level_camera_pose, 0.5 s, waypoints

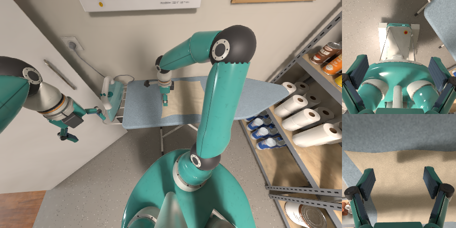R -33 545 425, -1 100 0, -2 0 100, 80. L -291 381 164, 0 100 0, 64 0 77, 96. Camera 1477, 0 86 50, 100 0 0
R492636356499600500498500600080 L427595291500600500564500577096

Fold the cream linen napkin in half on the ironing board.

R495639356500600500495500600080
